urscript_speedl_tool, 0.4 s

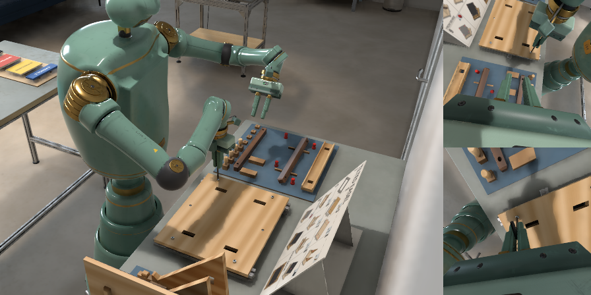R 9 928 1259, 4 100 1, 82 -2 -57, 4. L 148 817 1404, -27 77 -58, -91 0 42, 24. Base. Camera 1037, 1 56 83, 100 -2 0

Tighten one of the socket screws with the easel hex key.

speedl(in_tool([0.002, 0.000, -0.012, 0.00, 0.00, 0.00]), a=5) # right
rq_move(255) # right
speedl(in_tool([0.000, 0.000, 0.000, 0.00, 0.00, 0.00]), a=5) # left
rq_move(200) # left
set_base([0.000, 0.000, 0.000])
